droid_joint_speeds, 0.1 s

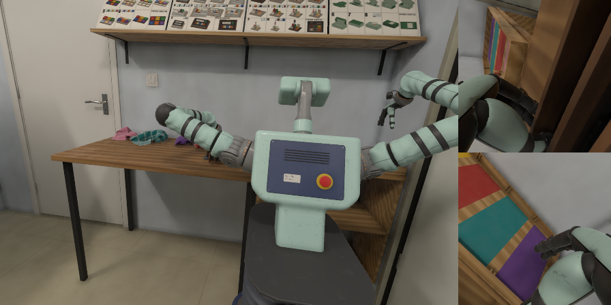R joints 82 147 -31 114 156 -84 37, 411 -395 1048, 0 0 -100, 100 0 0, 81, tips 13 -10 103, 18 89 104, 3 89 105. L joints 67 117 -45 117 156 -49 -79, 531 322 844, 50 1 -87, -1 100 0, 16, tips 12 -25 104, 18 -53 105, 4 -53 105. Torso joints 54. Base. Camera -661 153 1158, 96 12 -27, 14 -99 6

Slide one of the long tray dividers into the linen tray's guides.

[0.00, 0.00, 0.00, 0.00, 0.00, 0.00, 0.00, 0.00, 0.000, 0.000, 0.000, 0.000, 0.000, 0.000, 0.000, 0.000, 0.000, 0.00, 0.00, 0.00, 0.00, 0.00, 0.00, 0.00, 0.83, 0.003, -0.025, 0.002, 0.000, 0.025, 0.005, 0.000, 0.032, 0.002, 0.000, 0.000, 0.000, 0.00]
